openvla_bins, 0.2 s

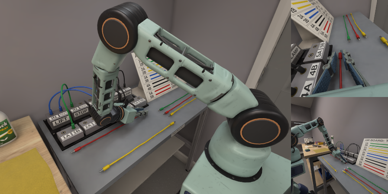R -14 76 830, 55 3 84, 78 36 -52, 20. Base. Camera 518, 4 -85 -52

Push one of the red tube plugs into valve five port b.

128 128 128 128 128 128 0 128 128 128
